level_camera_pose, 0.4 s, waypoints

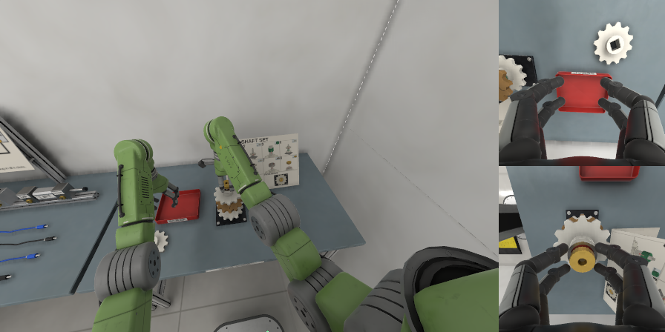R -94 527 456, 0 100 0, -18 0 98, 38, tips 19 -27 146, 18 27 146, -18 27 146, -18 -27 146. L -337 559 387, 1 100 0, -99 1 -17, 54, tips 19 35 146, 18 -35 147, -18 -35 147, -18 35 146. Base. Camera 758, 0 68 73, 100 0 0
R477632364500600500482500598038t500500500i500500500m500500500r500500500 L416640347501600500401501483054t500500500i500500500m500500500r500500500 B500500500

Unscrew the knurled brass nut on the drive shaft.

R477632364500600500479500598031t500505500i500495500m500495500r500505500 Lr500501501
